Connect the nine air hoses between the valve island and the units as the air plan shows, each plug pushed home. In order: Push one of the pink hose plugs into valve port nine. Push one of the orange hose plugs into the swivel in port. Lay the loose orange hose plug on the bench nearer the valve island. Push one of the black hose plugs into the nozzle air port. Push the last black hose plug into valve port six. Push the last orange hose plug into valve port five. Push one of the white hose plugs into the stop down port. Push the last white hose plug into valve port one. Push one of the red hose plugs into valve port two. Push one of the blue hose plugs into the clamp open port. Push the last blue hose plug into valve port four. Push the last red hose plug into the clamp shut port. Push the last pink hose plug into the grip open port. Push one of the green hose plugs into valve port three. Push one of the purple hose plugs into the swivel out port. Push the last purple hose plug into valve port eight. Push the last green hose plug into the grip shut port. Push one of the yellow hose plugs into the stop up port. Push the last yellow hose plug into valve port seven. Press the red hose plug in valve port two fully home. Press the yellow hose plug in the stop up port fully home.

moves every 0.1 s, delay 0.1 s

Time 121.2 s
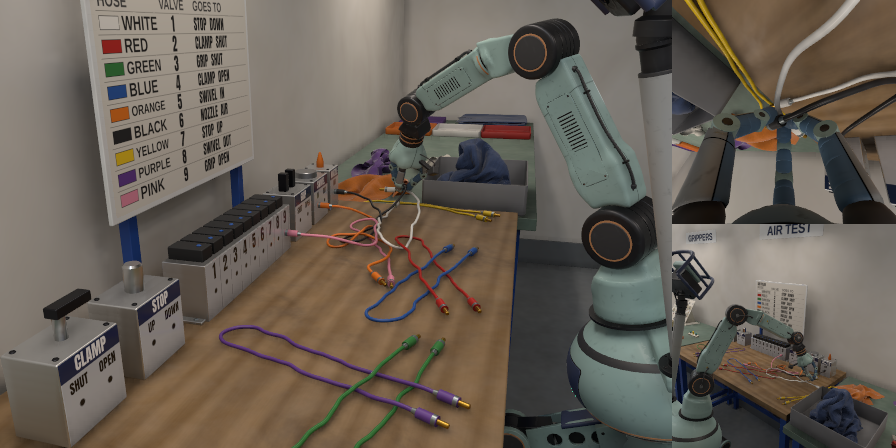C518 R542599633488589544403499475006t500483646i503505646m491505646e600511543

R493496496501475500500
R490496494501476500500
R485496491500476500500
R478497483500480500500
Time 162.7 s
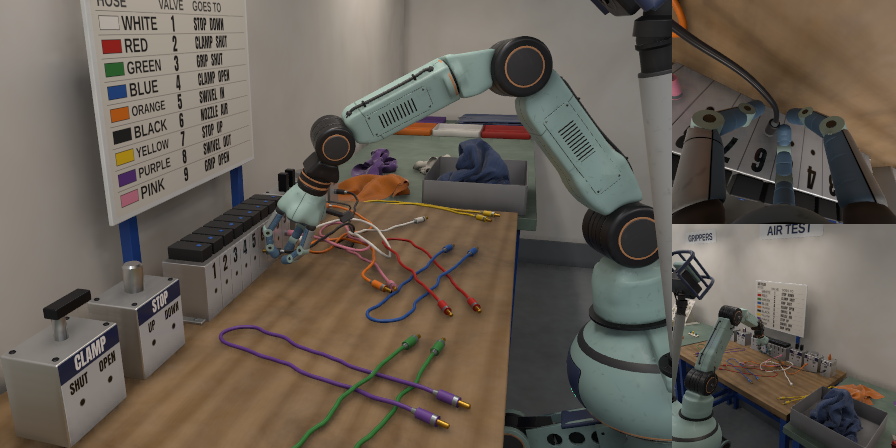C518 R474605523460591513470501404024t500466647i510506647m487507645e580518521

Rm504498500
Rm503499500
Rm503499500
Rm504498500
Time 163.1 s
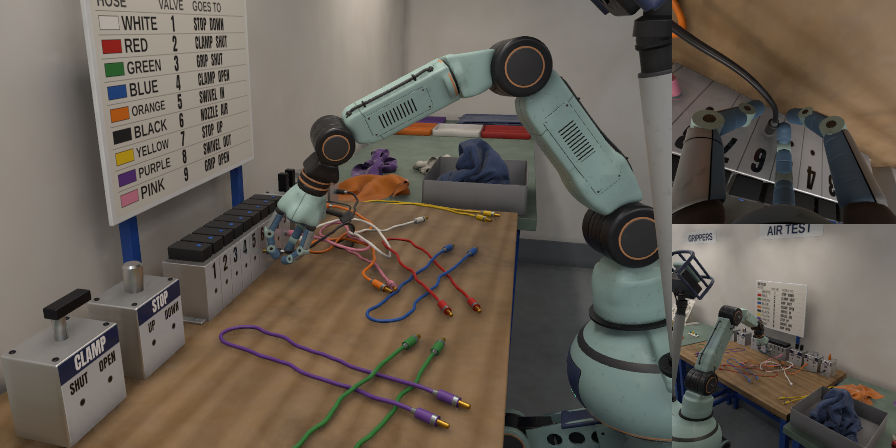C518 R474605523460591513470501404022t500466647i510506647m491506647e580518521

Rm502499500
R501499498
R503496495m499499499
R503495494
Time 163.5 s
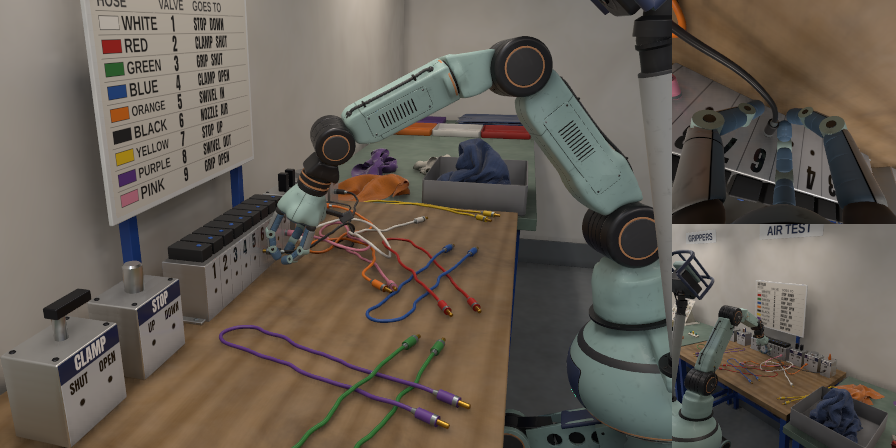C518 R474605522460591513470501404020t500466647i510506647m493505647e581518520

Rm499500500
hold
hold
R501500500499499501500t500505500i496497500m504498500
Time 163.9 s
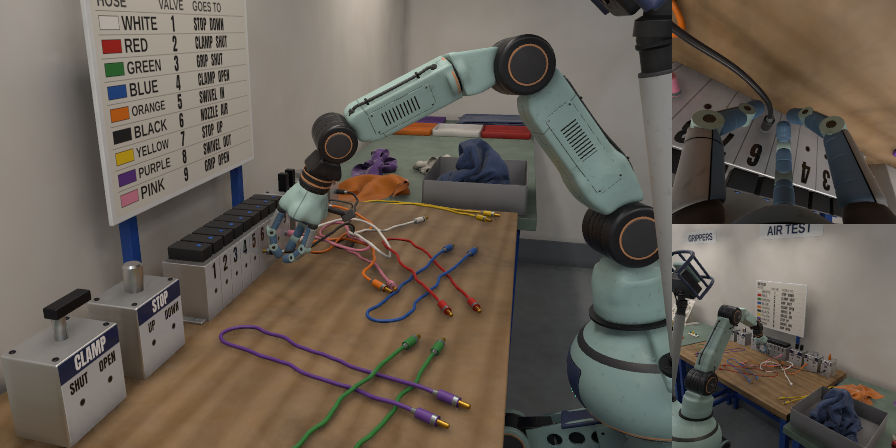C518 R475604521460591513470501404021t500466647i510506647m492504647e581518520

hold
R501500502500500500500t500505500i496497500m505498500
R500500503t500505500i495498500m503499500
R500500503t500505500
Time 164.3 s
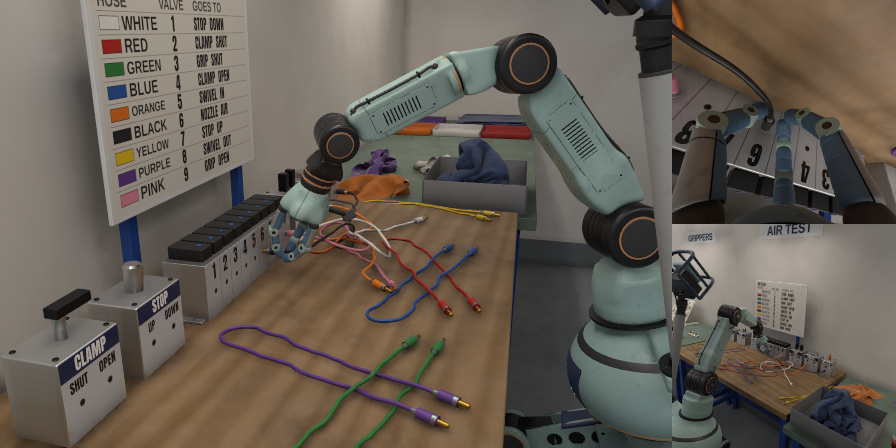C518 R475604522460591512471500404013t500472647i508504647m494503647e582517521

R501500502t500505500
R501500502t500505500
R500500502t500505500i493497499m506497499
Rt500505500
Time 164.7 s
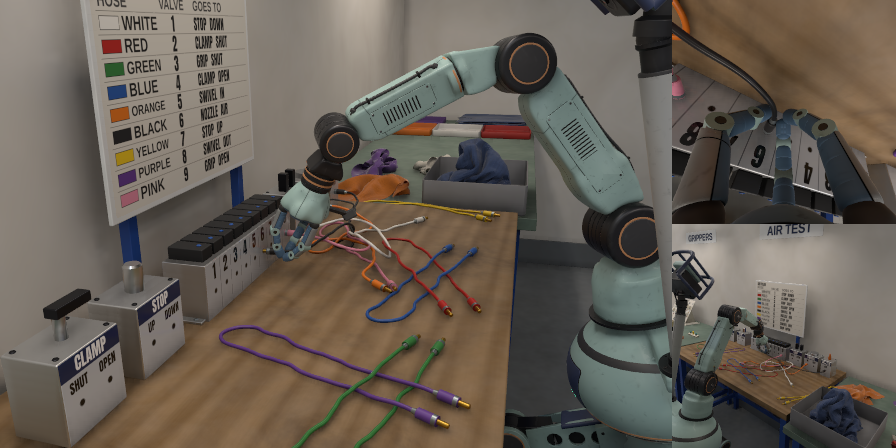C518 R475604523460591512471500404009t500477647i507503648m494503648e582517521

R500500501t500506500i493497498m506497498
Rt500506500
Rt500507499
Rt500503499i492497496m506496497
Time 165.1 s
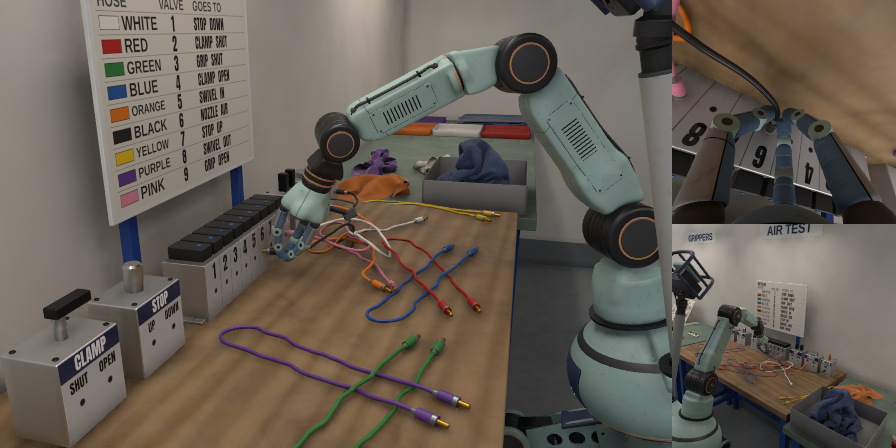C518 R476604523460591512471500404005t500481648i507503650m495503649e582517521

Rt500514493i478489485m520488486
Rt500525485i465481470m533480471
Rt500532479i458478457m540476457
hold
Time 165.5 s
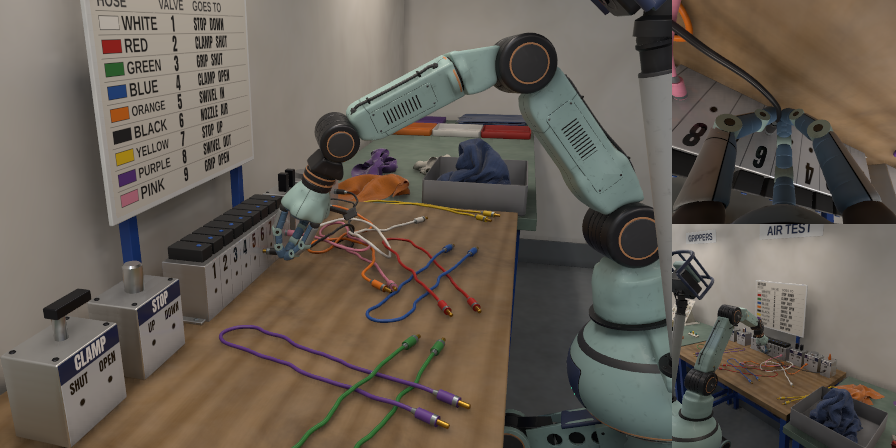C518 R476604523460591512471500404001t500484647i506500649m496502648e582517521

Ri459480458
hold
R496500501
R493500502
R490500503m538478459
R488501504
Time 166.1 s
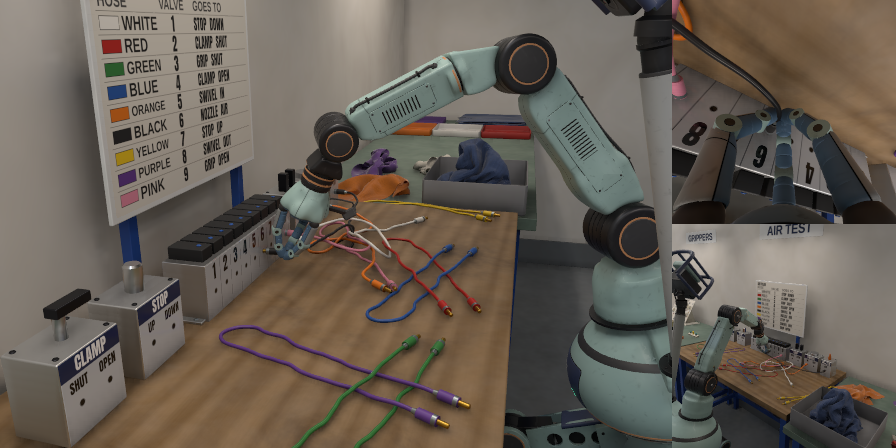C518 R475604523460591512471500404000t500484646i506500649m498501648e581518521

R487501504
R488501504
R490501502m533476462
Rt500526484i461485463m528474466
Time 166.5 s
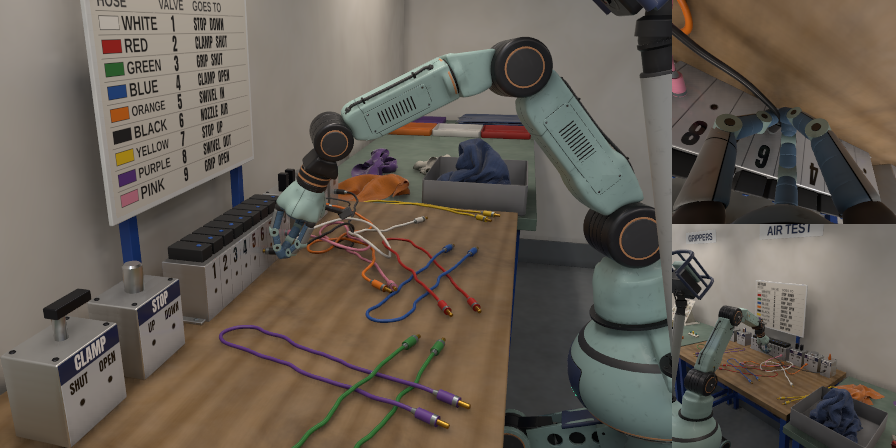C518 R474604524461591512471500404004t500487645i505496647m506507645e579519521

Ri462485465m525473468
Rt500522488i466488472m521475475
Rt500518491i470490477m517477480
R490500502t500514493i474492482m513480485
R487500503t500512495i478494486m510482489
R486501503i477494486m511482488
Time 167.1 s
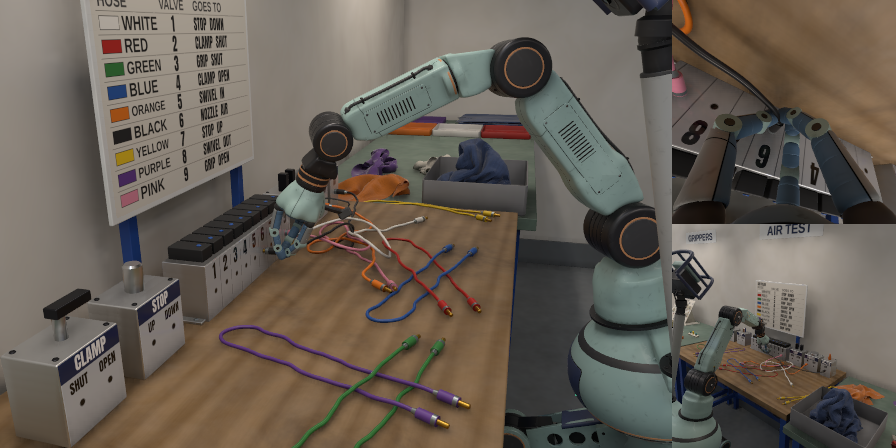C518 R473604524461591512470500405006t500485645i506495647m507508645e579519521

R487501503t500514494i475495485m511482487
R487500502t500515493i474495484m512482486
Rt500516493i473495483m513482486
Rt500517492i472495482m514482485
Ri470494481m514482484
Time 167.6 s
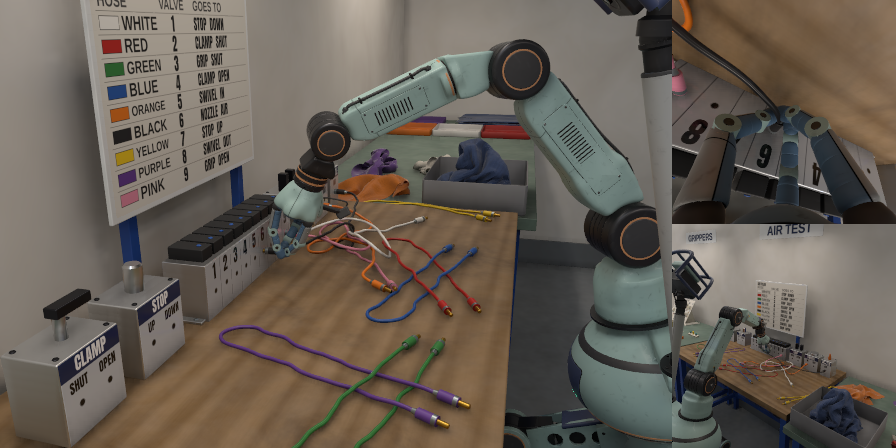C518 R473604524461591513470500405008t500485645i507492647m508505644e578520521

Rt500519491i469494480m515481483
R486501503t500519490i468494478m516481481
R484500503t500520489i467493477
R483500503t500521489i466492476m517480480
Ri466493475m517480479
R487499502t500522488i464494474
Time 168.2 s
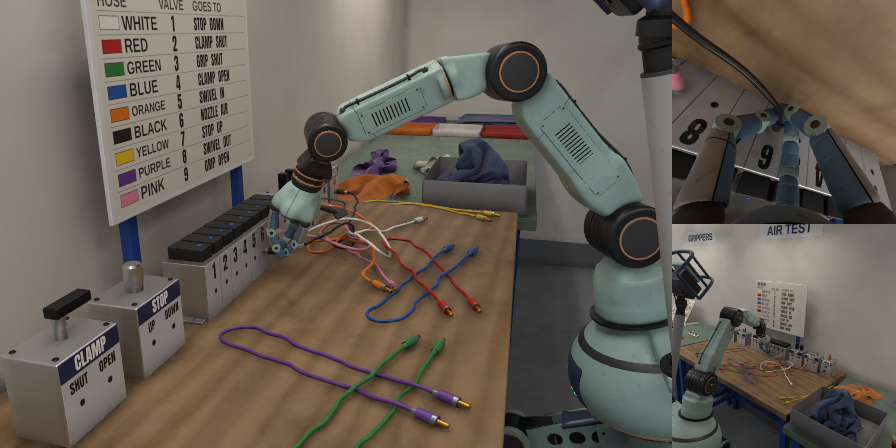C518 R471604525461591513470500405012t500485645i509489646m512504641e577521521

Rt500523487i462495473m515481480
R488499502t500524486i461494472m515480479
Rt500525486i460494471m516480479
Rt500525485i459493469m516480477
R493499500t500526484i458493468m517479476
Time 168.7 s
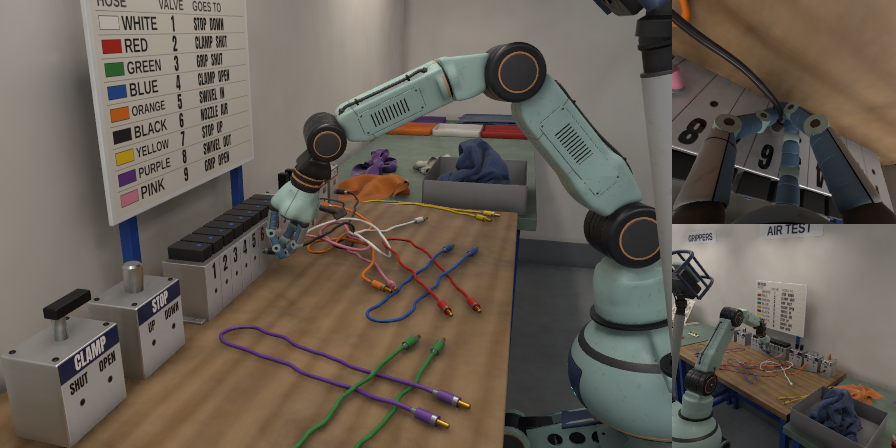C518 R471604525461591513469500405013t500485645i510488646m514503641e577521521

R498499499t500527484i458493467
R502499497t500527483i457493466m518479475
R504498495t500528483i457492465m519478474
R504498496t500528482i457492463m519478472
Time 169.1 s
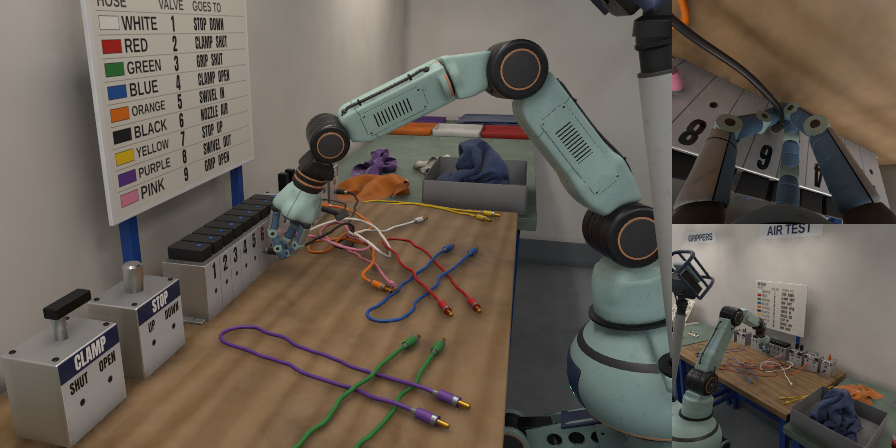C518 R472604524460591513470500405012t500486645i509489646m513503641e578519521

R503498497i456491462m520478471
hold
hold
hold
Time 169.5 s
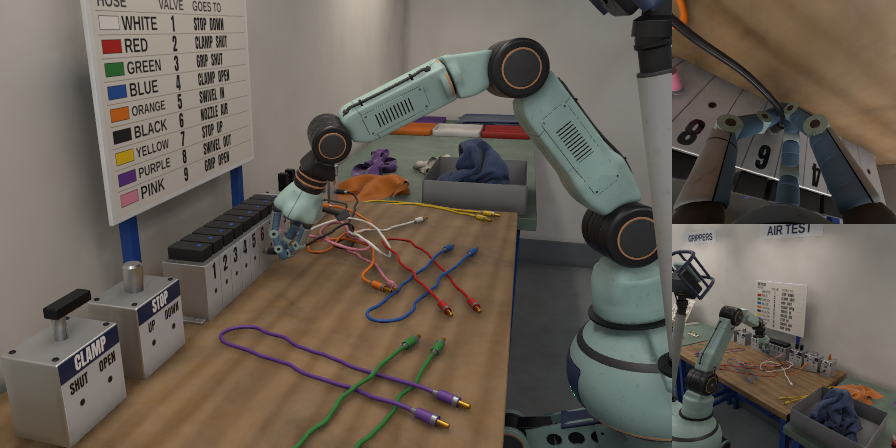C518 R472604524459591513470500404012t500487645i509489646m513503641e579519521

R501499499500500500500
hold
R501499499
hold
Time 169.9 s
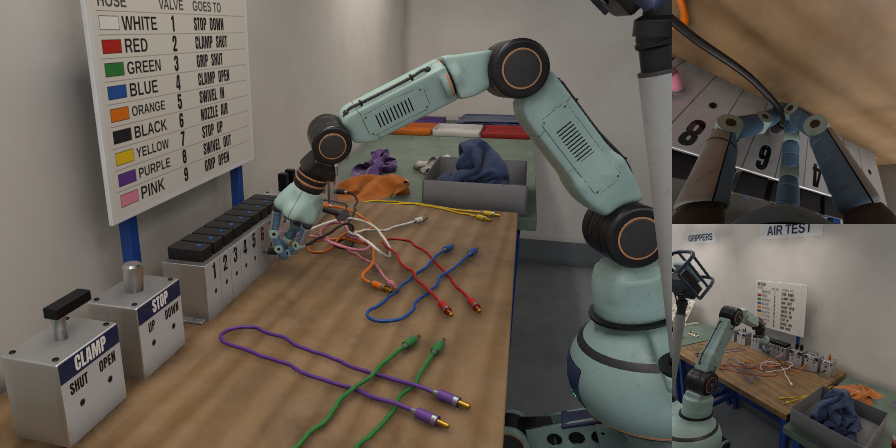C518 R472604524459590513470500405012t500487645i509488646m513503641e579519521

Rt500527482
hold
Rt500520488i460494470m515480478
Rt500486501i491512498m487496503
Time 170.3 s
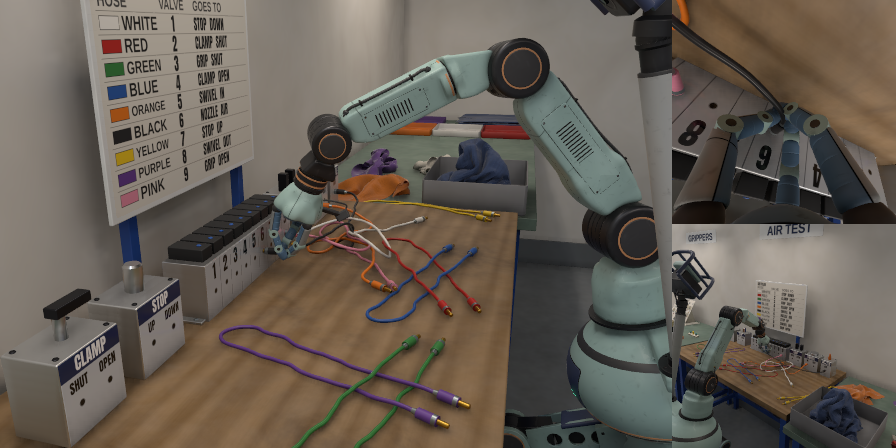C518 R472604524459590513470500405012t500487645i509488646m513503641e579519521

Rt500483501i501517502
Rt500482501m487497502
Rt500488501i503515501m488498501
Ri504512500m488499501
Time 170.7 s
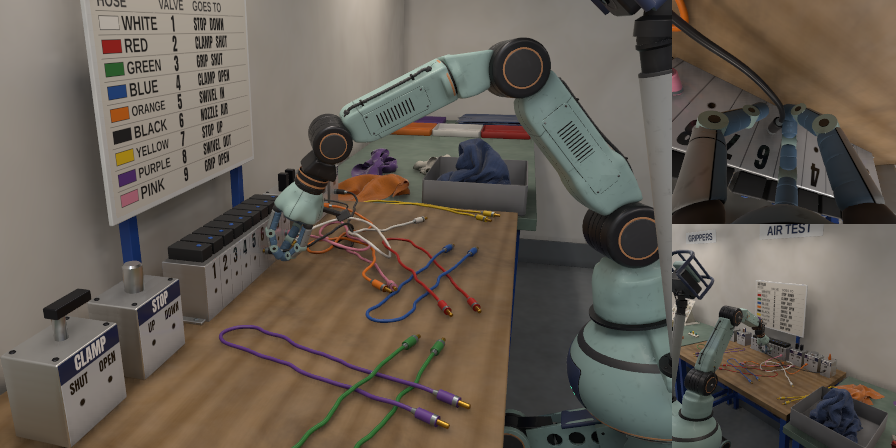C518 R472604524459591513470500404018t500468646i513501648m502506644e579519521

Ri506509499m487497500
Ri508507499m485493499
Ri507505500m484492499
Rm483493499
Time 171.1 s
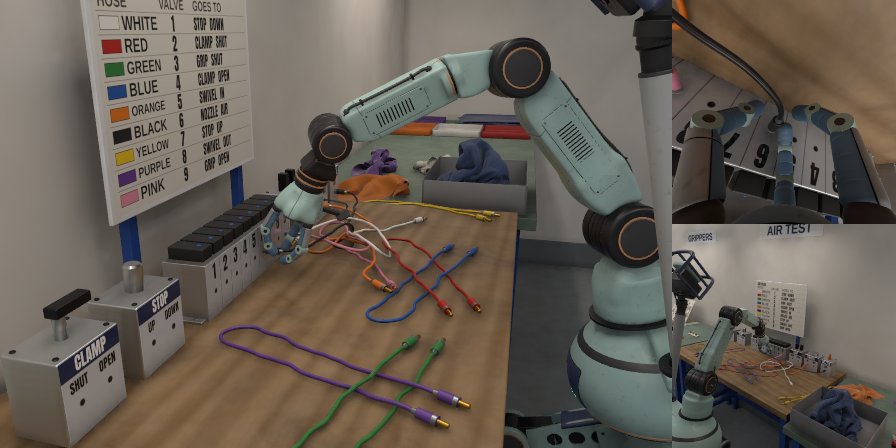C518 R472604523459591512471500404030t500466646i519511646m489506643e579519521

Rm481496502
Rm478501504
Rm485505505
Ri497498500m494507504
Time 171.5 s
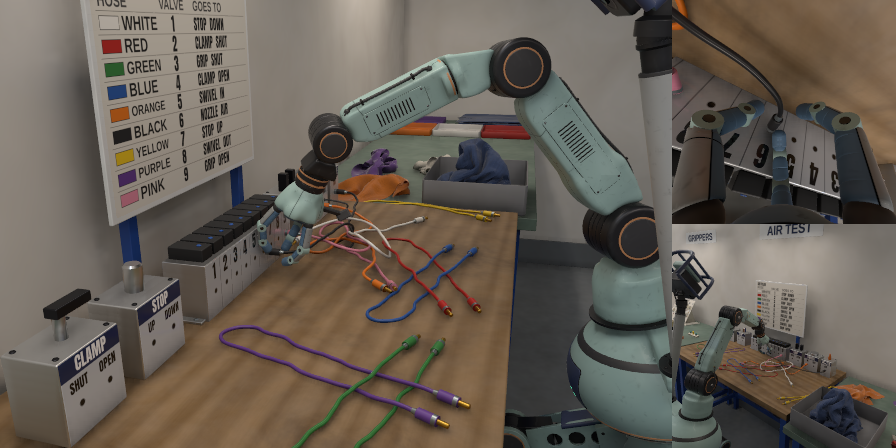C518 R473604524459591512471500404040t500466646i521512647m476507646e580519521

Ri491495500m511500501
Ri491495500m513504501
Ri492495500m514505501
Rm511498500
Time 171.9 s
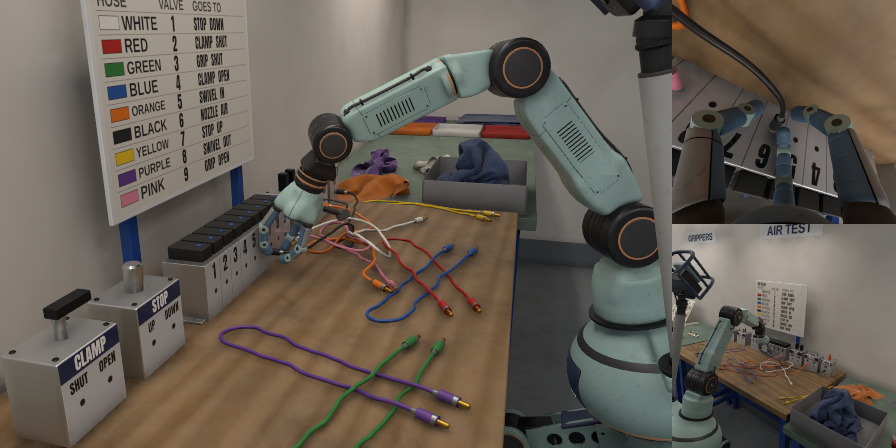C518 R472604524459590512471500404028t500466646i513508647m487512648e579519521

Rm506493499
Rm502493498
Rm500496499
Rm499496498
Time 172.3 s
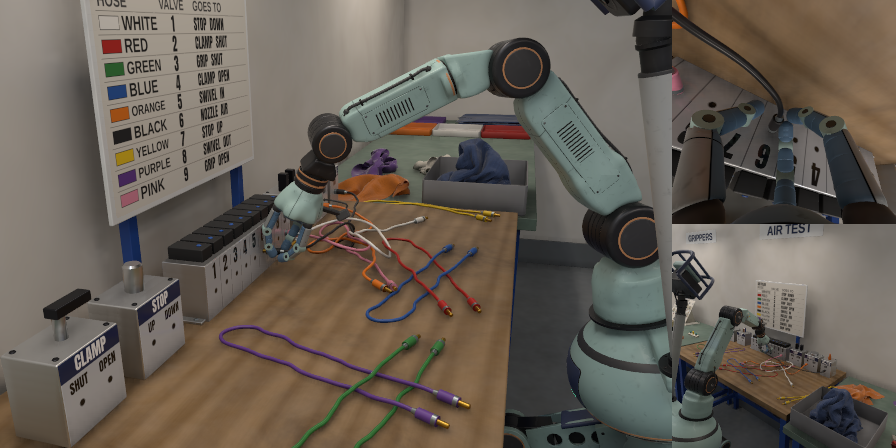C518 R472604524459591512471500404022t500466646i511506647m492507647e579519521

Rm499494498
Rm498493498
Rm499492498
Rm499492498
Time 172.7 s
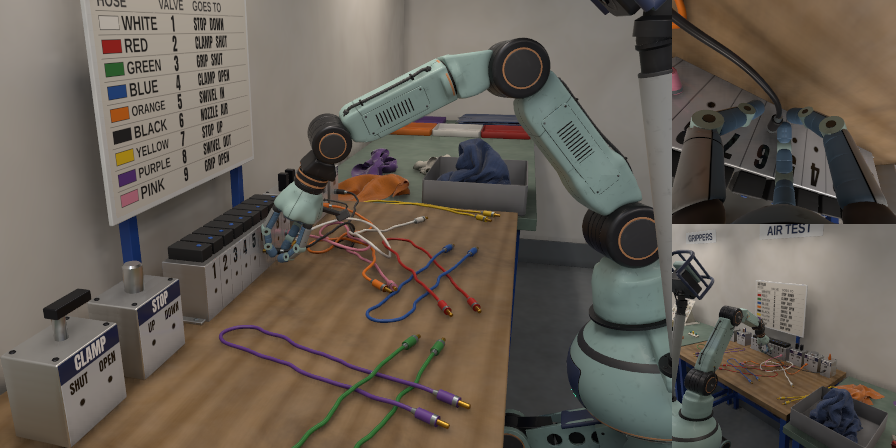C518 R472604524459591512471500404022t500466646i511506647m491505646e579519521

Rm500492499
R498499500501500502500m501492499
R496498498501499504500m501492500
R494497497502498506500m500494500
R494497497502498507500m498497500
